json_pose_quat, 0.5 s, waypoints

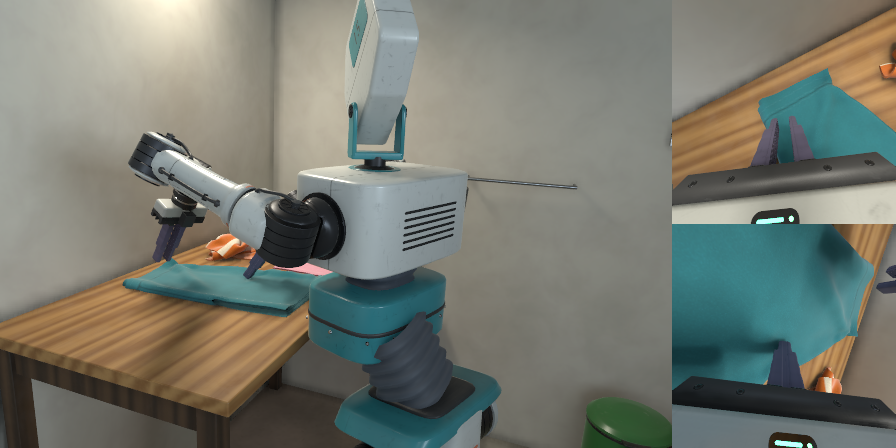R 547 -60 821, 53 21 -82, 76 30 57, 0. L 654 141 886, 41 16 -90, 10 -99 -13, 20. Base. Camera -545 769 1290, 66 -71 -23, -73 -69 4
{"right": {"position": [0.547, -0.060, 0.821], "rotation": [0.168, 0.537, 0.789, 0.247], "gripper": 0.000}, "left": {"position": [0.654, 0.141, 0.886], "rotation": [0.075, -0.973, -0.034, -0.214], "gripper": 0.020}, "base": [0.000, 0.000, 0.000]}

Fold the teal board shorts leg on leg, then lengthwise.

{"right": {"position": [0.545, -0.064, 0.839], "rotation": [0.147, 0.543, 0.797, 0.219], "gripper": 0.015}, "left": {"position": [0.608, 0.145, 0.888], "rotation": [0.072, -0.979, 0.093, -0.164], "gripper": 0.031}}
